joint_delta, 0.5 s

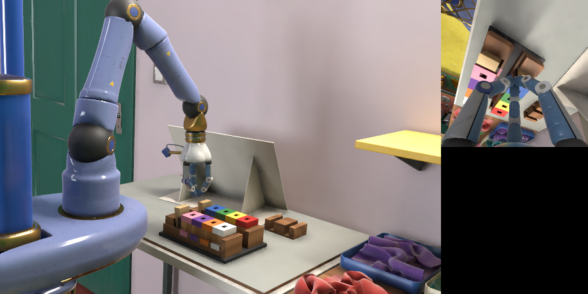R joints -29 18 -34 130 10 35 -12, 400 -32 137, 0 -7 -100, 100 0 0, 0, tips 0 -8 147, 7 4 146, -7 4 147. Torso joints 573. Base. Camera -642 -1041 574, 73 65 -20, 67 -74 6

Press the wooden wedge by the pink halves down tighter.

R472437478605451450536500t500502499i497498498m502499499 B500500500
